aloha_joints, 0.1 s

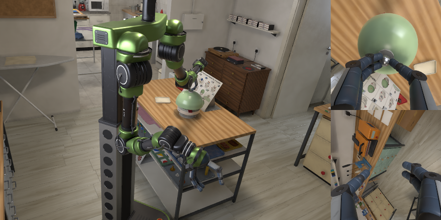R joints 27 -10 140 26 -55 154, 503 -363 384, 61 -13 -78, -79 0 -62, 72, tips 0 -45 145, 12 44 147, -12 44 147. L joints 86 38 65 -37 -107 -90, 70 819 245, 7 0 -100, -99 -10 -7, 13, tips 0 15 144, 12 -15 146, -12 -15 146. Torso joints 777. Base. Camera 578 -1159 1093, -30 83 -47, 92 38 9
[1.498, 0.672, 1.140, -0.650, -1.871, -1.574, 0.10, 0.000, 0.015, 0.144, 0.012, -0.015, 0.146, -0.012, -0.015, 0.146, 0.472, -0.179, 2.447, 0.455, -0.963, 2.689, 0.57, 0.000, -0.045, 0.145, 0.012, 0.044, 0.147, -0.012, 0.044, 0.147, 0.777, 0.000, 0.000, 0.000]

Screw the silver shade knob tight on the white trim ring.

[1.503, 0.573, 1.313, -0.567, -1.596, -2.080, 0.00, 0.000, -0.004, 0.134, 0.012, 0.000, 0.140, -0.012, 0.002, 0.139, 0.473, -0.178, 2.445, 0.457, -0.963, 2.688, 0.57, 0.000, -0.045, 0.145, 0.012, 0.044, 0.147, -0.012, 0.044, 0.147, 0.777, 0.000, 0.000, 0.000]
